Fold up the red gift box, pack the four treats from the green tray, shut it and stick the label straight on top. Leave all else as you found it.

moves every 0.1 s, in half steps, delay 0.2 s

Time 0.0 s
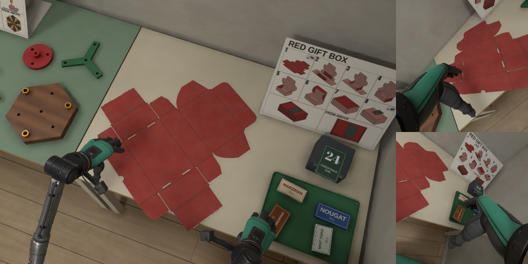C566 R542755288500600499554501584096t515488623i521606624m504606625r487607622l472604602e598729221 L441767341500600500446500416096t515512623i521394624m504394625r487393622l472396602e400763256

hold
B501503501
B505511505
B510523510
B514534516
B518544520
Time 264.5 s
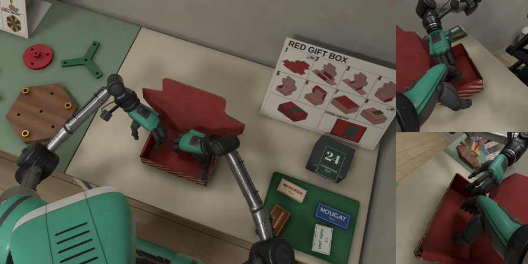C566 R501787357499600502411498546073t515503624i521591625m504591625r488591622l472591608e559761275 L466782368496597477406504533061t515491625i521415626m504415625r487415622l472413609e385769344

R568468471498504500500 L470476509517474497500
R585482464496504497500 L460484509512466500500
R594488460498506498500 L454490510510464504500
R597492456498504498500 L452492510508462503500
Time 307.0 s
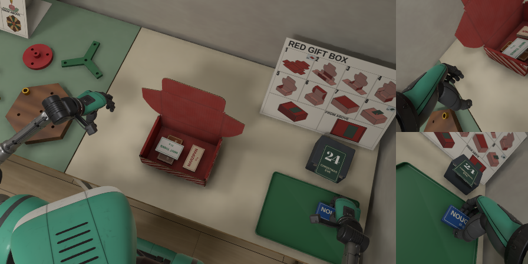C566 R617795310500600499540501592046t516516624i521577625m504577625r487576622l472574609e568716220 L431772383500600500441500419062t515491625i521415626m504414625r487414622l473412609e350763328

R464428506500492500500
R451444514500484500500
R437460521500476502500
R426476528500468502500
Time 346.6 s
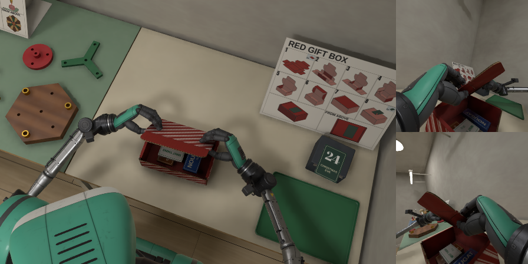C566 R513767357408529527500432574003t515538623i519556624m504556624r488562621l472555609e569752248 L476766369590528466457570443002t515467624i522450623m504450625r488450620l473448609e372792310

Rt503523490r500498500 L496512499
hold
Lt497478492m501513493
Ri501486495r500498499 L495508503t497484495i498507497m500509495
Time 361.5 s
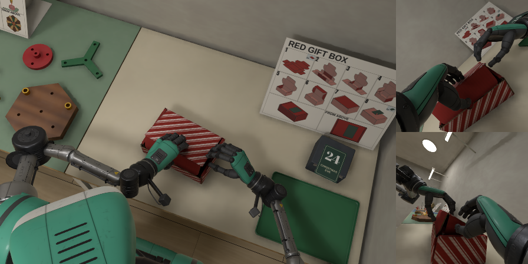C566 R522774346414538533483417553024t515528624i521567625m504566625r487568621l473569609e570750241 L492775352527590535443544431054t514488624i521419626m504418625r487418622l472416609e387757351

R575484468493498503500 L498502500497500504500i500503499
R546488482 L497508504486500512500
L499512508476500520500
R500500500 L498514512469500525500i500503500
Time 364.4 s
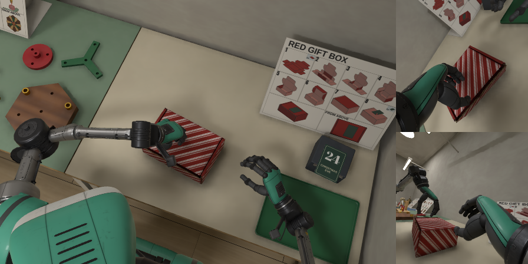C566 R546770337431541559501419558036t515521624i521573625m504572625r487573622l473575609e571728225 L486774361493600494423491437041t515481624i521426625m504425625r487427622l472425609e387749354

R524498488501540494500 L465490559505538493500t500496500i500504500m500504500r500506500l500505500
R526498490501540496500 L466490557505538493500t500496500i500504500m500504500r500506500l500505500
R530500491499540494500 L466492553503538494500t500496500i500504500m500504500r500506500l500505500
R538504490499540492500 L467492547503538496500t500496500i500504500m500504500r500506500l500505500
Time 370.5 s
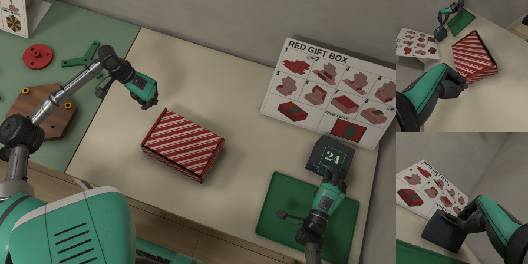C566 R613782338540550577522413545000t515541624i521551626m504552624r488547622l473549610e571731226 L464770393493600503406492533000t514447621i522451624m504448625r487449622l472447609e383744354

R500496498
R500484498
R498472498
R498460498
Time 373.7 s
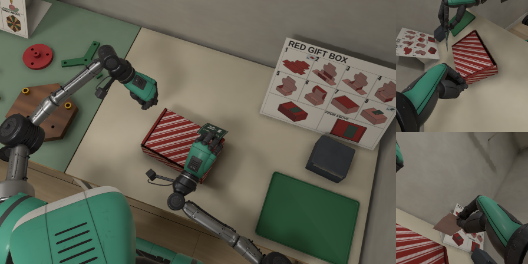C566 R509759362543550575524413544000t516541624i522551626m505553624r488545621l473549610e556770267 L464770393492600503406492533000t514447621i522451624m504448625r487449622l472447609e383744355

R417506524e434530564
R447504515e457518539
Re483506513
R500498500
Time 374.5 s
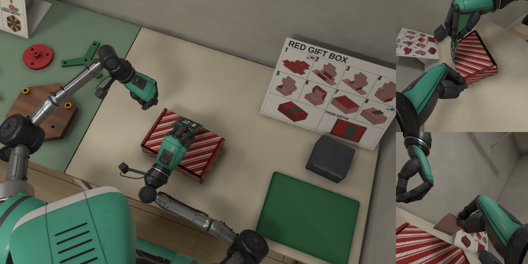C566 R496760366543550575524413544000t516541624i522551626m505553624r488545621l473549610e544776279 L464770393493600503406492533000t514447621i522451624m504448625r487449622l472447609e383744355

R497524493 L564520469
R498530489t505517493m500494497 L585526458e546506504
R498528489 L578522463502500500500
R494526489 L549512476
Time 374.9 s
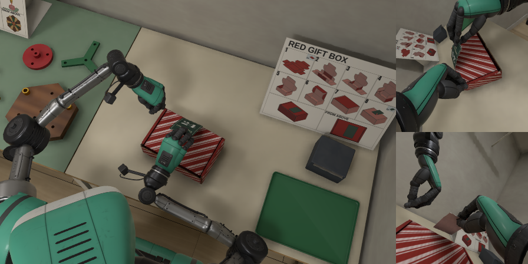C566 R495765365543550575524413544000t516541624i522551626m505553624r488545621l473549610e543778277 L476774387492600502406492533000t514447621i522451624m504448625r487449622l472447609e389745355

R492526486 L518504489
R490524486
R490524486
R492522486 L500500500
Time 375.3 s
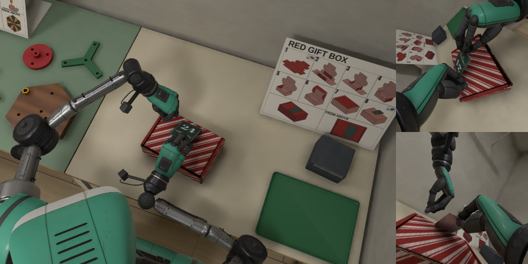C566 R494770362543550575524413544000t516541624i522551626m505553624r488545621l473549610e543779275 L481775385492600503406492533000t514447621i522451624m504448625r487449622l472447609e393746355

R494524487
R492524486
R492522486
R492522488e498504500
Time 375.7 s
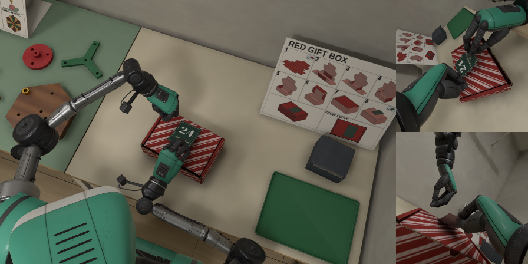C566 R492775360543550575524413544000t516541624i522551626m505553624r488545621l473549610e542781273 L481775385492600503406492533000t514447621i522451624m504448625r487449622l472447609e393746355

R494520491
R497512495
R498504498
hold
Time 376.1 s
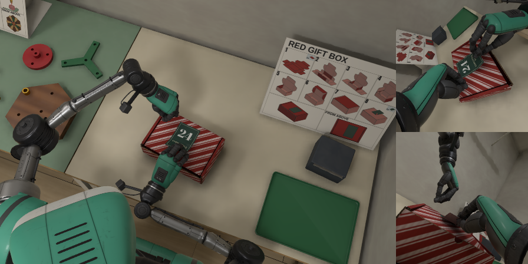C566 R491778358543550575524413544000t516541624i522551626m505553624r488545621l473549610e542782273 L481775385492600503406492533000t514447621i522451624m504448625r487449622l472447609e393746355

hold
R500500500500506500500
R498500500500512500500
hold
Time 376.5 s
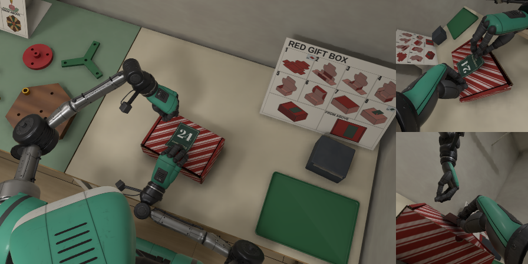C566 R491778358544550575524413544000t516541624i522551626m505553624r488545621l473549610e541782273 L481775385492600503406492533000t514447621i522451624m504448625r487449622l472447609e393746355

R500500500500504500500
hold
hold
R496500499
R494500501
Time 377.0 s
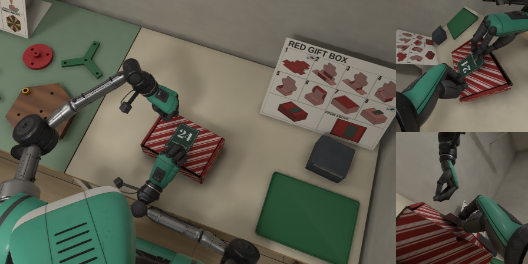C566 R491779358547550573526413543000t517541624i522551626m505553625r488545621l473549610e539783274 L481775385492600503406492533000t514447621i522451624m504448625r487449622l472447609e393746355

R494500501t504517493r500498499
hold
hold
hold
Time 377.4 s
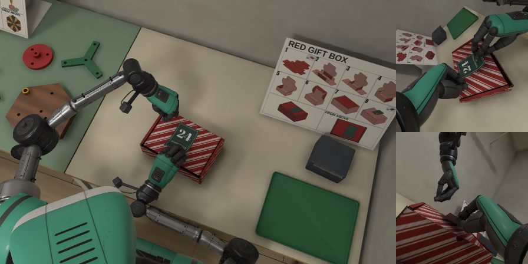C566 R490779358547550573526413543000t516541624i522551626m505553625r487545621l473549610e538784274 L481775385492600503406492533000t514447621i522451624m504448625r487449622l472447609e393746355

L512500492
L523502484
L532504479
L530504481
L518502489
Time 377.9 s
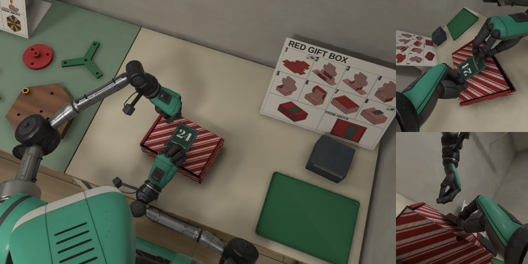C566 R490779358547550573526413543000t516541624i522551626m505553625r487545621l473549610e538783274 L485776382492600503406492533000t514447621i522451624m504448625r487449622l472447609e395746355

hold
hold
hold
Rt503517493m500493496r501498499
L509502494
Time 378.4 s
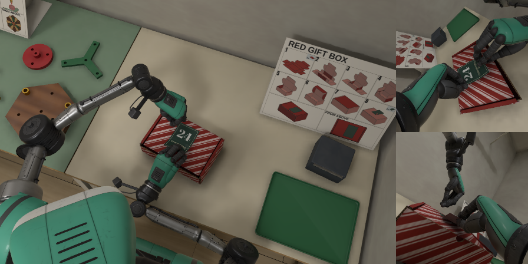C566 R490779358547550573526413543000t516541624i522551626m505553624r487545621l473549610e538783274 L487776381492600503406492533000t514447621i522451624m504448625r487449622l472447609e397746355

L524504482
L535508476
L537510474
L534514480
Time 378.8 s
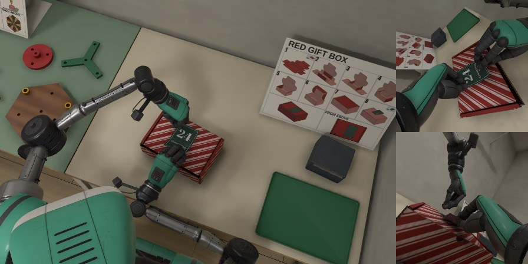C566 R490779358547550573526413543000t516541624i522551626m505553624r488545621l473549610e538783274 L491777378492600503406492533000t514447621i522451624m504448625r487449622l472447609e399747355

L530516481
L521516487
L511514494
L502512498
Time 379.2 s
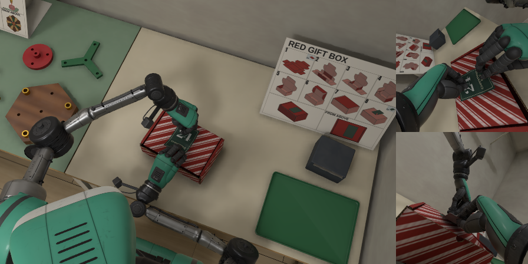C566 R490779358547550573526413543000t516541624i522551626m505553624r488545621l473549610e538783274 L497780374492600503406492533000t514447621i522451624m504448625r487449622l472447609e404748354

L500512500
L498510500
Ri498488495r501497498
hold
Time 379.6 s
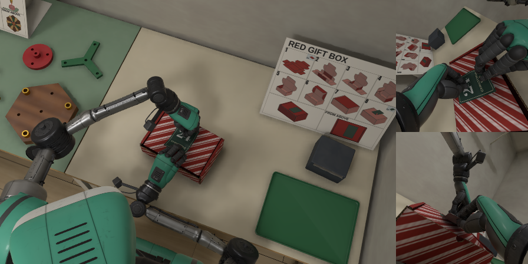C566 R490779358547550573526413543000t516541624i522550626m505552624r488545621l473549610e538783274 L497782374493600503406492533000t514447621i522451624m504448624r487449622l472447609e404749354

hold
L498508500
hold
hold
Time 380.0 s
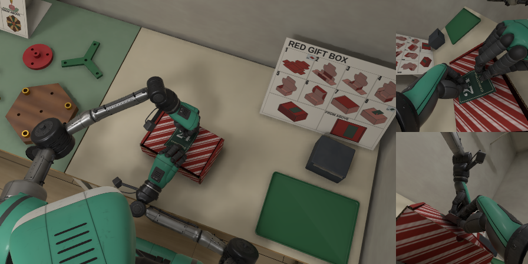C566 R490779358547550573526413543000t516541624i521551626m505553624r488545620l473549610e538783274 L497782374493600503406492533000t514447621i522452624m504448624r487449622l472447609e404749354

L498508500
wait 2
R500498500t501508497i500494498m500497498r500499499
Rt499500500i500499500m500499500r500499500
Rt500499500i500501500m500501500r500501500l500501500
R500498498t500499500i500503501m500502500r500502500l500502500
Rt500498500i500503500m500503500r500503500l500503500
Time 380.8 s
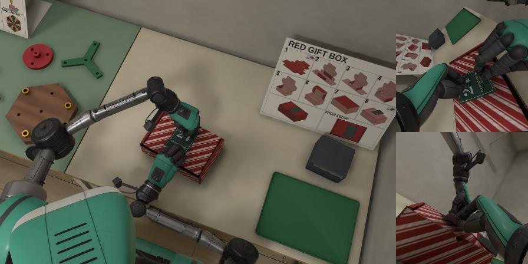C566 R490779358547550573526413543000t516540624i521551626m504553625r488545621l473549610e538783274 L497782374493600503406492533000t514447621i522452624m504448624r487449622l472447609e404749354

R498498498t500498499i500507501m500504500r500503500l500504500 L498510500
R494496491t499492499i499506498m500508500r500514501l500511500
R491496482t499492500i500509500m500506501r500511501l499512500e492512486 L498508500
R490494476t499492500r500508500l500509500e490516478
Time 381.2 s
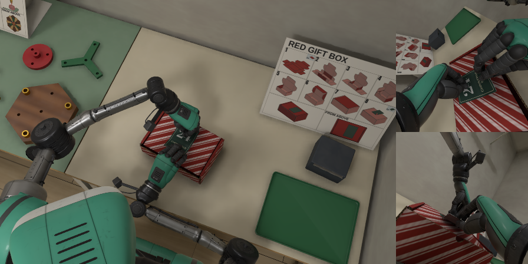C566 R490778358547550573526413543005t516536624i521555626m504556624r488548620l473553609e538784274 L498782374493600503406492533000t514447621i522452624m504448624r487449622l472447609e404749354

R493494472t499497500r499506500l500505500e494514477
R505492472t500501500i500501500e506506479 L498508502
R517494471t500503500e518498477
R533494471500498500500 L498510502
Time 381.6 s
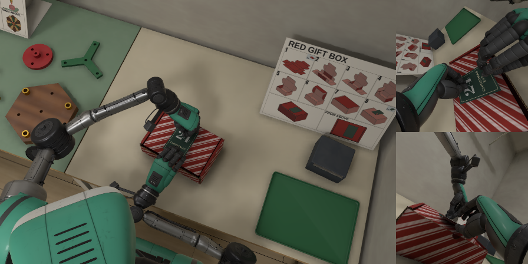C566 R488777353547550573526413543019t515528624i521562626m504562625r488560621l473564610e537786270 L497782374493600503406492533000t514447621i522452624m504448624r487449622l472447609e404749354

R547494474500496500500
R561494474500494500500t500501500
R573494476500494500500
R583496478500496500500e576438440
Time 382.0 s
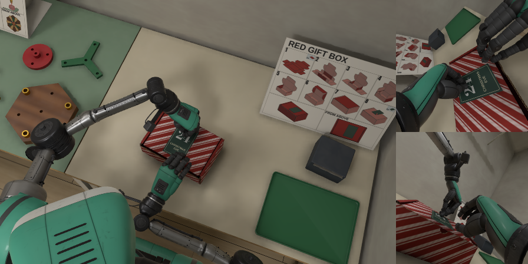C566 R496776347546550574525413543016t515531624i521562626m504562625r487562621l473565610e547782262 L498782374493600503406492533000t514447621i522452624m504448624r487449622l472447609e404750354

R591494481500498500500
R597494482
R601494481
R603494480
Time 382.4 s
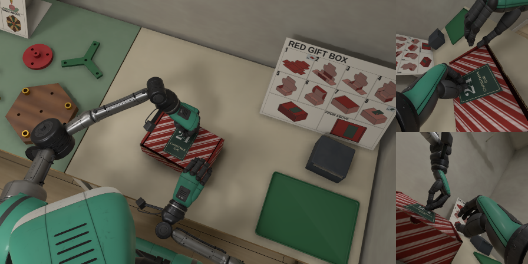C566 R513775342543550575524414544016t515531624i521562626m504562625r487563621l473565610e561768248 L498782374493600503406492533000t514447621i522452624m504448624r487449622l472447609e404749354

R597494480
R563496489
R525498496
hold
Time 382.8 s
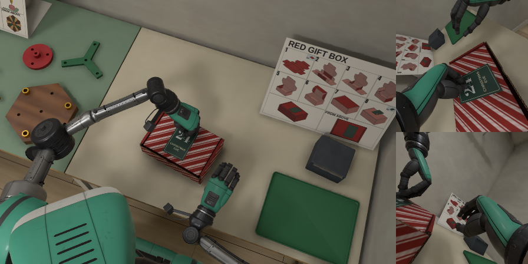C566 R533774338543550575524414544016t515531624i521562626m504562625r487563621l473565610e569750236 L498782374493600503406492533000t514447621i522452624m504448624r487449622l472447609e404749354

hold
hold
hold
L494498497496502499500
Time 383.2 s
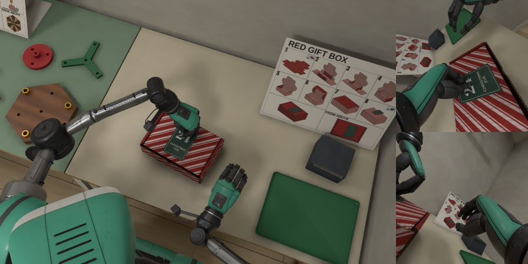C566 R534773338543550575524414544016t515531624i521562626m504562625r487563621l473565610e569750235 L498782374493600503406492533000t514447621i522452624m504448624r487449622l472447609e404749354

L489488492495502495500
L483488479497502495500
L479494468
L484512473
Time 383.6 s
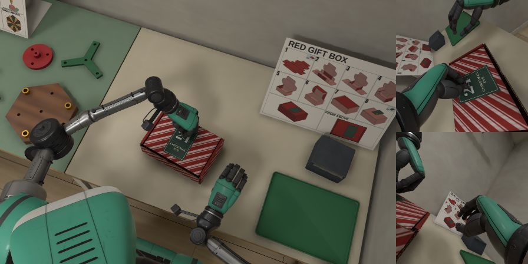C566 R534774338543550575524414544016t515531624i521562626m504562625r487563621l473565610e569750236 L496781372495600501406495534000t514447621i522451624m504448624r487449622l472447609e401750354

L494520489
L500518500
L500508502
L496498497
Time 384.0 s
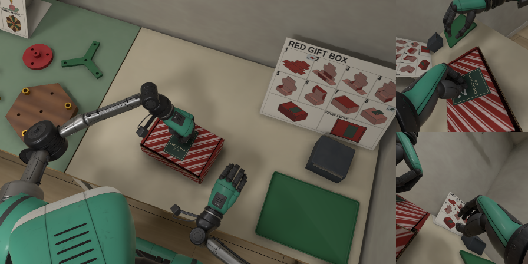C566 R534773338543550575524413544016t515531624i521562626m504562625r487563621l473565610e569750236 L494782369496600501406495534000t514447621i522452624m504448624r487449622l472447609e398752353

L494488491
L488488478
L481494468
L484512473
L494520489
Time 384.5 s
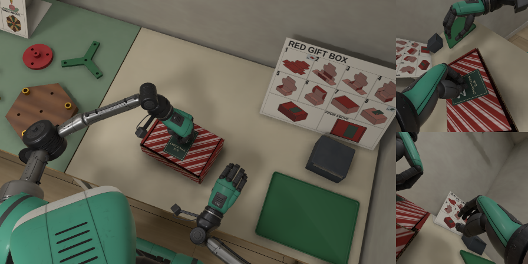C566 R534774338543550575524414544016t515531624i521562626m504562625r487563621l473565610e569750236 L492781366495600501406495534000t514447621i522451624m504448624r487449622l472447609e395753353

L500518498
L500508500
L498498498
L494486491
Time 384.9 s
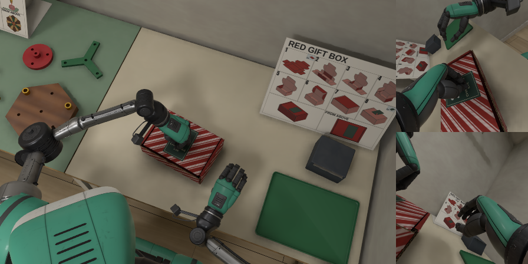C566 R534773338543550575524413544016t515531624i521562626m504562625r487563621l473565610e569750236 L491783363496600502406495534000t514447621i522452624m504448624r487449622l472447609e394754353

L486486477
L481494468e474498499
L484512475
L494522491
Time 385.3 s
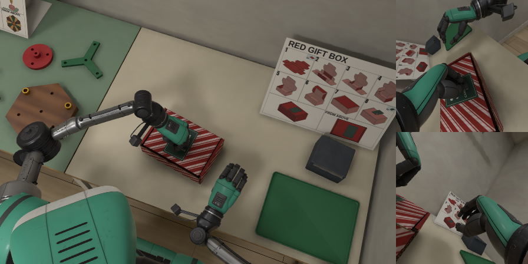C566 R534774338543550575524414544016t515531624i521562626m504562625r487563621l473565610e569750236 L488781359495600501406495534000t514447621i522451624m504448624r487449622l472447609e391754353

L500520498
hold
hold
hold
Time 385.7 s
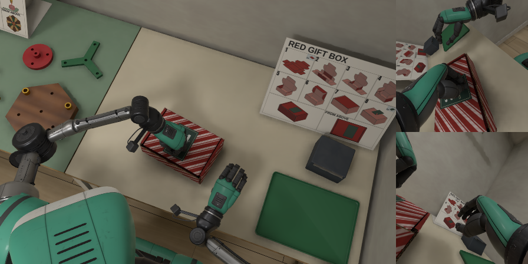C566 R534773338543550575524413544016t515531624i521562626m504562625r487563621l473565610e569750236 L488783358496600501406495534000t514447621i522452624m504448624r487449622l472447609e389754352

L500494502t504483490i498510495m501505498r500498500l500498500
L500476502t502503499i499497500m500494501r499489501l498490501
L495462507500498500500t501526504i499477503m500486501r500477501l498482501
L488456512500496498500t501533504i498476501m500482501r500481500l501483500
L475458526498490498500i499479501r501490499l501488499
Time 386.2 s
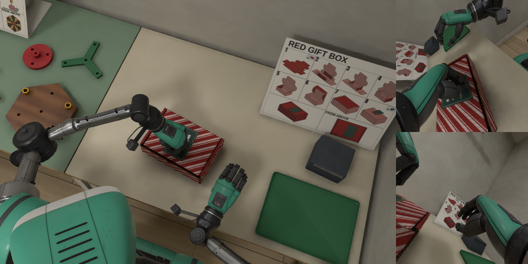C566 R534774338543550575524414544016t515531624i521562626m504562625r487563621l473565610e569750236 L487779359495600501406495534000t514448619i523447624m504444624r487439623l470438610e390753353

L463458538499486496500t500517501i499490499m500489500r500494499l501491499
L448462552499480496500m500494500l501494499
L437464558499478494500
L430468563499476494500
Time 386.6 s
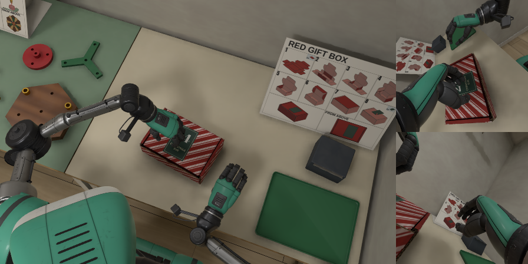C566 R534774338543550575524414544016t515531624i521562626m504562625r487563621l473565610e569750236 L479770367498600500403498523040t515481624i521425625m504426625r487425622l472423609e383750353

L426474564499474496500
L424480564498474498500e440482483
L422484563498474498500
L420482565501476496500
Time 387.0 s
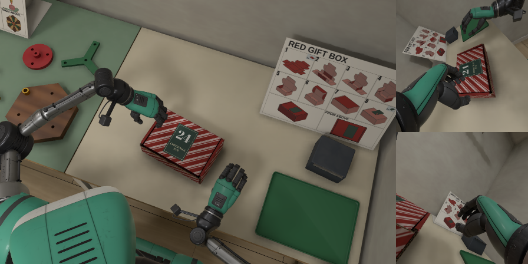C566 R534774338543550575524414544016t515531624i521562626m504562625r487563621l473565610e569750235 L466765379502600499400502507041t515481624i521425625m504425625r487424622l473422609e371747350

L424486560500478498500
L451490538500484498500
L481496515
hold
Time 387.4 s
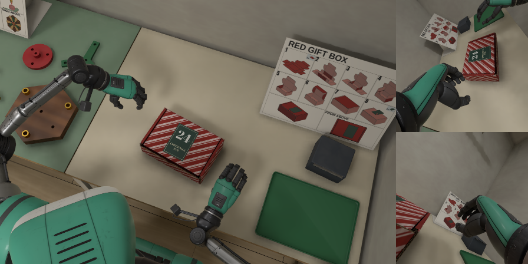C566 R534774338543550575524414544016t515531624i521562626m504562625r487563621l473565610e569750236 L451762390504600500400504492041t515481624i521425625m504425625r487424622l473422609e362745347

hold
hold
hold
hold
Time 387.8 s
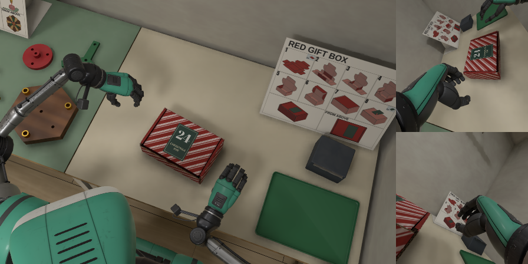C566 R534774338543550575524414544016t515531624i521562626m504562625r487563621l473565610e569750236 L451762390504600500400504491041t515481624i521425625m504425625r487424622l473422609e362745346

hold
hold
hold
hold
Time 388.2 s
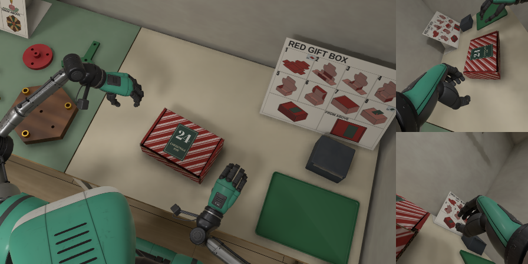C566 R534774338543550575524414544016t515531624i521562626m504562625r487563621l473565610e569750236 L451762390504600500400504492041t515481624i521425625m504425625r487424622l473422609e362745346

hold
hold
hold
hold
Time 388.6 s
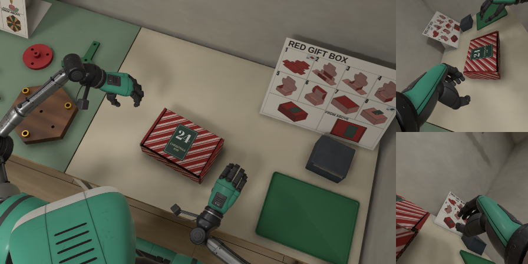C566 R534774338543550575524414544016t515531624i521562626m504562625r487563621l473565610e569750236 L451762390504600500400504492041t515481624i521425625m504425625r487424622l473422609e362745346

done
